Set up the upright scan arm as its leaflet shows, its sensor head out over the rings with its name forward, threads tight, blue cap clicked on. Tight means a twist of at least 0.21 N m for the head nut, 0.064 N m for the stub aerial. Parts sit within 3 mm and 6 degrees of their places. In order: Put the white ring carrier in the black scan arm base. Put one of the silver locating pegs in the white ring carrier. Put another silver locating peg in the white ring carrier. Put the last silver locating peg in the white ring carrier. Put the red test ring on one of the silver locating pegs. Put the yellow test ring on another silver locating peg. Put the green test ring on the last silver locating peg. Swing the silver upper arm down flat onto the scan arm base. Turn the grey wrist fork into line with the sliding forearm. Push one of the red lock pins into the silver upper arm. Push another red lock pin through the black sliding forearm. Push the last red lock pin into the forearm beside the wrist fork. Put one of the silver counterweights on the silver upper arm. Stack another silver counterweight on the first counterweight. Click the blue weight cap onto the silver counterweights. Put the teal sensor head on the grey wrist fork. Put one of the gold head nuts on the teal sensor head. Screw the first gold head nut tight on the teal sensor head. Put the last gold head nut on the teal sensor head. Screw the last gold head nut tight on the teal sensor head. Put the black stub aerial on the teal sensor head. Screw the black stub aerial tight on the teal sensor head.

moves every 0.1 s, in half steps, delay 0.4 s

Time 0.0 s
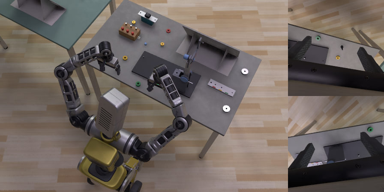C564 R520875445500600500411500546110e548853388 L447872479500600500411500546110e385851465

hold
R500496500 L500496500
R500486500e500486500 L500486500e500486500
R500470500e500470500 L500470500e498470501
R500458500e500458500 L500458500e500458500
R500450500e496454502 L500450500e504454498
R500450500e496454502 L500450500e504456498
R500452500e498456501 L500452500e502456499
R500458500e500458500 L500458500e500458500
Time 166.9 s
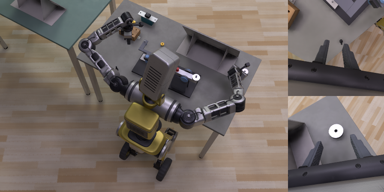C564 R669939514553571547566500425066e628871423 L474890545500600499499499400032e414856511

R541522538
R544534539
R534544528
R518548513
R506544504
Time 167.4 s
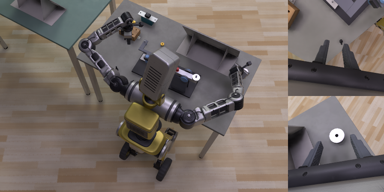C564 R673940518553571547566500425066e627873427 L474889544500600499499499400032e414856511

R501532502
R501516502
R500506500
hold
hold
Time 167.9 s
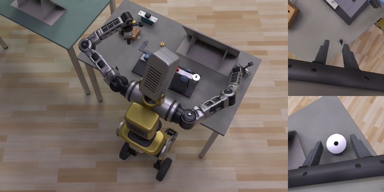C564 R679952523553571547566500425066e620884438 L474889544500600500499500400032e414856511

R500500500500500500460
R500500500500500500460
R500500500500500500460
R500500500500500500490
R500496500500500500490
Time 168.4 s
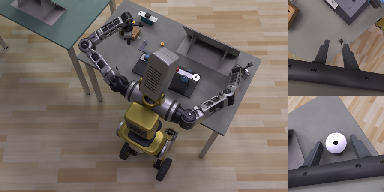C564 R679953523553571547566500425066e620885439 L474889545500600499499499400032e414856511

R500484500500500500490
R497468499500498500500
R482452491494486501500
R464442482488474504500
R449440474487468506500e533440437
R439444468487464506500e528446435 Le500500500
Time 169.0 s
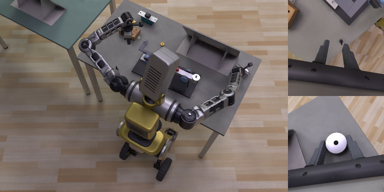C564 R679952523553571547566500425048e620884439 L474890545500600499499499400032e414856511

R436448465487464506500
R433448464489464505500
R431448465491464504500
R433450464492462506500
R433452464494462505500
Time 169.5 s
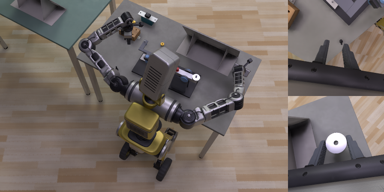C564 R669938518540577551581496442048e628871425 L474890545500600499499499400032e414856511

R431452465496462504500
R430450463496462504500
R430450463496462506500
R430452463498462505500
R430452463500462504500
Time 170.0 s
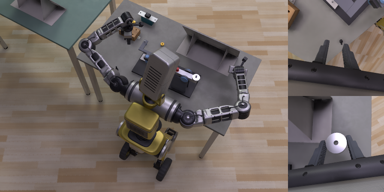C564 R652925508519582554596497472048e631865409 L474890545500600499499499400032e414856511

R430450463500462504500e496492462
R431452461500462504500e496492464
R429452461503462505500e496496464
R429452461505462506500
R429454461507462505500
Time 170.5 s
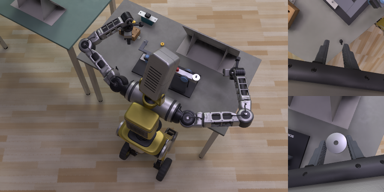C564 R634912498497584555600500506048e631863396 L474890545500600499499499400032e414856511

R429454461507462505500
R428454460507464505500
R428454460510464506500
R428456460512464505500
R431460461513464507500
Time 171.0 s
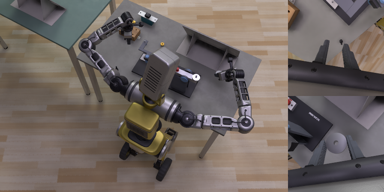C564 R615900488475581552592503539048e630862387 L474889545500600499499499400032e414856511

R438472466513464507500
R453486472513468507500
R472494485507480505500
R490498494
hold
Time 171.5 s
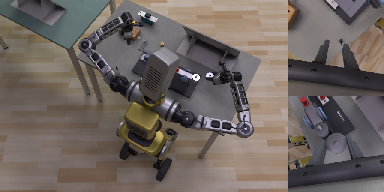C564 R597888477455575548574502567048e629864381 L474890545500600499499499400032e414856511

hold
R479500517
R461502533
R453504539e508480543
R459506534e505480538
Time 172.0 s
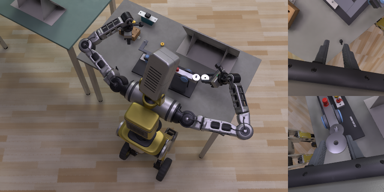C564 R590887473445571544563500578048e629865379 L474890545500600499499499400032e414856511

R471508523e503486528
R482514513
R492514506
R498514501
R500512500
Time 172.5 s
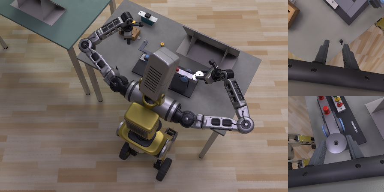C564 R581888480445571544563500578048e630861387 L474889545500600499499499400032e414856511

R500514500
R500522500
R499526498
R499524498
R499518498
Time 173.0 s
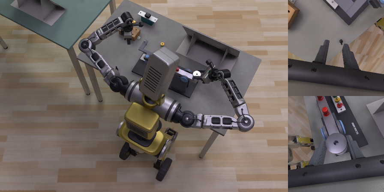C564 R579891482445571545563500578048e631861389 L474889545500600499499499400032e414856511

R500510500
hold
R500502500
hold
R500502500500500500515 L500500500500500500506
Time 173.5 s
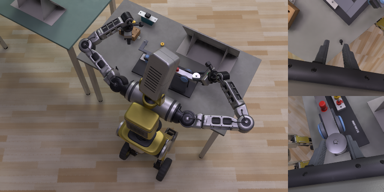C564 R579897482445571545563500578048e631863389 L474890545500600499499499400032e414856511

R500502500500500500512
hold
R500500500
R500498500 L502502504
R500484500 L518514527
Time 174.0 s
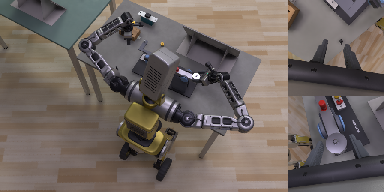C564 R579898482445571544563500578061e631863389 L474890544500600499499499400038e414856511

R504468498499500498500 L535528552500498500500
R527462487492498488500 L548540570e552482532
R550464471486496476500 L553548579e563484536
R569474459481494471500 L554552582
R580488454480494470500 L554558581502498499500
R588498452480494470500 L552564577
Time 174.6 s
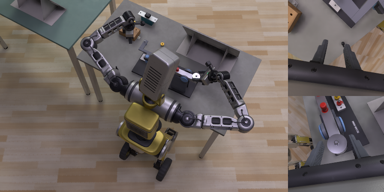C564 R579894482445571544563500578060e631863389 L477892550500600499500499400038e418855514

R589500449479494470500e496488487 L550570573
R589502449479494470500 L545578567
R589504449479494470500 L540586558502498499500
R587506450479494470500 L532594547
R585504451477494471500 L525598537
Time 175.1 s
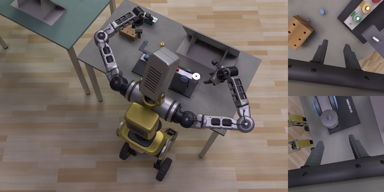C564 R597889472463588530559497581060e630859387 L491907571500600499501499400038e437854524

R576504455477494471500 L514592524
R562504462478494473500 L508576512502498499500
R536502478487496482500 L503544505
R512500492494498492500 L501516502
hold
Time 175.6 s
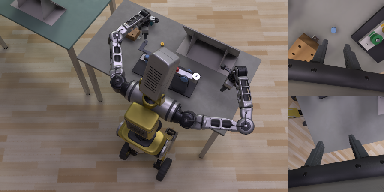C564 R620889458487599511554498584060e629858384 L500931585500600499502499400038e456866530

hold
L498520496
L497538495
L496550496
L497550499
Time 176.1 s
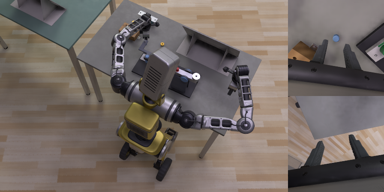C564 R629890453500600500551500586060e629858385 L501941587500600500503500400038e459871530

L500542500
L500530500
L500516500
hold
hold
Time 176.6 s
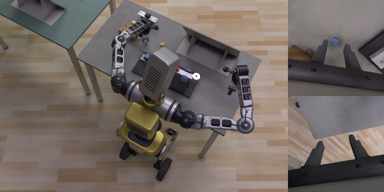C564 R629890453500600500551500586060e629858385 L501951586500600500503500400038e459876530

L500498500501500502500
hold
hold
L500500500500500500462
hold
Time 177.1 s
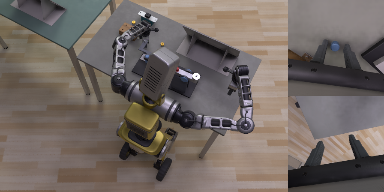C564 R629890453500600500551500586060e629858385 L501955586500600500503500400038e460878530

hold
hold
R500494500 L500498500
R500470500 L500486500
R500440500e496474511 L502466499
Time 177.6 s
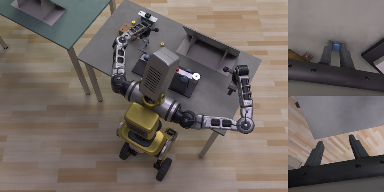C564 R629890453500600500551500586060e629858385 L501955586499600500503500400019e460878530

R500414500e494460519 L511438495e492460502
R500402500e487444520 L524418490
R500398500e475420512 L542412481
R500396500e462404508 L557416471
R500396500e450400507 L566424463
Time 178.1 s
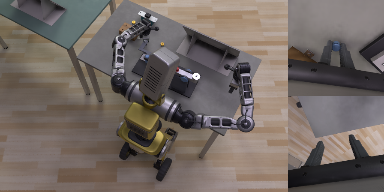C564 R629881453500600500551500586060e629855386 L501950586499600500503500400019e460876530

R500406500e445408510 L572432455
Re466450504 L576440451
R500498500 L576444446
R502516499 L576448442
L576452437
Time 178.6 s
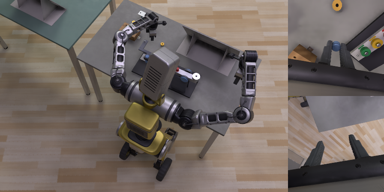C564 R629853453500600500551500586060e621834390 L515928579499600500503500400019e462864530

L572456433
R500500500 L570456429
L568458426
L567460424
L564462421
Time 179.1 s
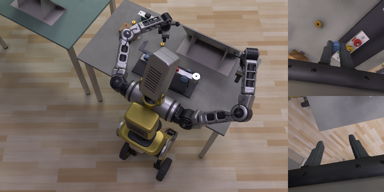C564 R629851453500600500551500586060e617828390 L535913564499600500503500400019e472856528

L560464419e541470475
L557466413
L554468411
L551470410499502498500
L547470410
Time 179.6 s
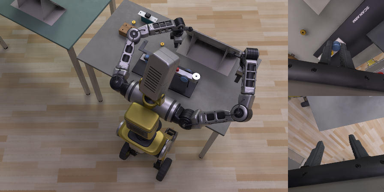C564 R629851453500600500551500586060e617828390 L553903543499600500503500400019e483849524

L544470404
L540474402
L536474402
L531476400
L527480397500500500500
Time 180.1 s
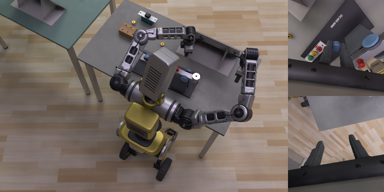C564 R629851453500600500551500586060e617828390 L567894519500600500502500400019e494843516

L521486398
L514494411
L507502429
L505504460
L502502486
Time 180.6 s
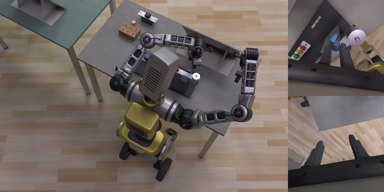C564 R629851453500600500551500586060e617828390 L576888492500600500502500400019e504838506

hold
hold
L508510507
L515518513
L513522509
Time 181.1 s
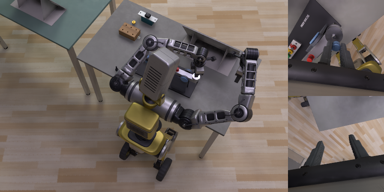C564 R629851453500600500551500586060e617828390 L578888479500600500502500400019e509836501

L506520504
L500516500e500500500
L500512500
L500514500
L500518500
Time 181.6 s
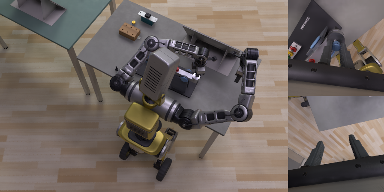C564 R629851453500600500551500586060e617828390 L580891481500600500502500400019e510838501

L500516500
L500512500
L500516500
L499518498
hold
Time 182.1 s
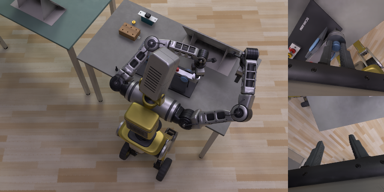C564 R629851453500600500551500586060e617828390 L580895481500600500502500400019e511838501

hold
L499508498
L499500498
hold
hold
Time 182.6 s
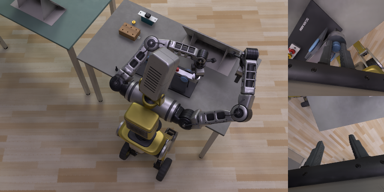C564 R629851453500600500551500586060e617828390 L580896481501600500502500400019e510839502

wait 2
L499500498500500500509
hold
L499496498
L499494498
L501492497
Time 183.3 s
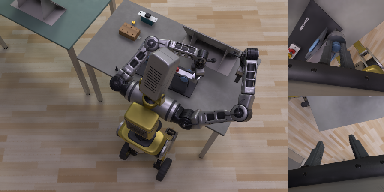C564 R629851453500600500551500586060e617828390 L580896481500600500502500400019e510839501

L501490497
L501490497499500498509
hold
L499494498498500501500
hold
L501498497500500500500
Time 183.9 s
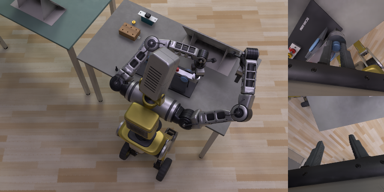C564 R629851453500600500551500586060e617828390 L580895481500600501502501400020e510839501

hold
hold
hold
L499500498500500500538
hold
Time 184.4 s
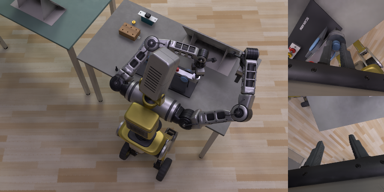C564 R629851453500600500551500586060e617828390 L580894481500600500502500400020e510838501

hold
hold
L501500502
hold
L500490500
L500474500
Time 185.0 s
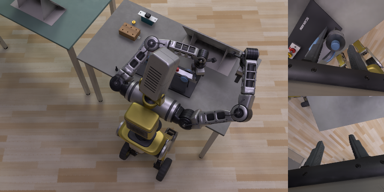C564 R629851453500600500551500586060e617828390 L580894481500600500502500400058e510838501

L486462512500494500500
L459460534503484501500
L433466554505476502500
L419478563507472501500
L414486565507472501500
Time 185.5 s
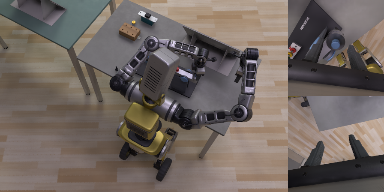C564 R629851453500600500551500586060e617828390 L580892481500600500502500400058e510837500

L413492568507472501500
L413494568505472502500e413482528
L415496567505472502500
L414494565507472501500
L414496565507472501500
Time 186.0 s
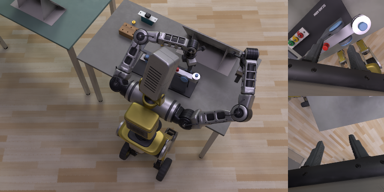C564 R629851453500600500551500586060e617828390 L563884494499600505523505403058e493831509

L413498568507472501500
L415498567509474500500
L414498565508474498500
L414498565506472499500e417510499
L413498568506472499500
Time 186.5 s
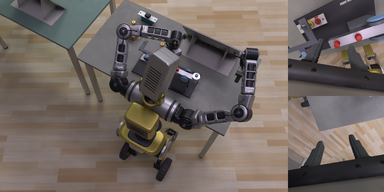C564 R629851453500600500551500586060e617828390 L539883512497599510547510412058e469828516

L415500567508474498500
L421500562508474498500
L430500553508472498500
L453498537508478498500
L479500517
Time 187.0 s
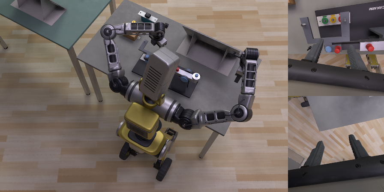C564 R629851453500600500551500586060e617828390 L516882530495599516568515428058e447832517

hold
hold
hold
B500500499
B499500495
